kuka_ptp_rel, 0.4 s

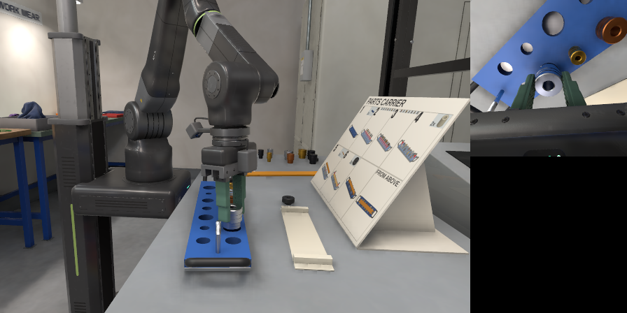R joints 48 40 88 1 49 -19, 349 -416 55, 4 -3 -100, 49 87 -1, 37. Torso joints 416. Base. Camera 380 -954 264, -5 98 -20, 100 6 2

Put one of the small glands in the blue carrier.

PTP_REL {A1 0.02, A2 0.45, A3 -0.08, A4 0.01, A5 -0.37, A6 -0.03}
GRIP(27.5)
